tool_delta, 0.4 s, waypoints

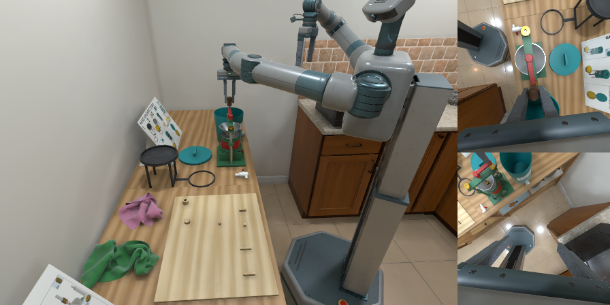R 393 257 1366, 0 100 0, 63 0 78, 128. L -1 456 1343, -1 100 -4, -100 -1 -3, 29. Base. Camera 771, -1 51 86, 100 1 0

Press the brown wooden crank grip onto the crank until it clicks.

R500500500 L499505503500500500472 B500500500
